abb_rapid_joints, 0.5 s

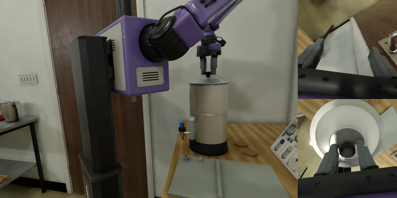R joints 140 41 56 122 96 89 35, 391 -128 369, -1 0 -100, 8 -100 0, 40. L joints 148 110 47 136 -36 -144 89, 325 385 312, 0 0 -100, 0 100 0, 94. Torso joints 846. Base. Camera -271 -642 398, 53 83 -17, 84 -55 -6
T_ROB_R: MoveAbsJ [139.5,40.7,56.3,122.0,96.4,89.3,34.9], vmax, fine, tool0;
T_ROB_R: g_MoveTo 39.8;
T_ROB_L: MoveAbsJ [147.8,110.3,46.7,135.6,-35.9,-144.4,89.1], vmax, fine, tool0;
T_ROB_L: g_MoveTo 94.0;
Set_torso [845.9];
Set_base [0.0,0.0,0.0];

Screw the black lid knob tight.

T_ROB_R: MoveAbsJ [137.7,41.6,58.3,122.3,94.2,90.7,-42.4], vmax, fine, tool0;
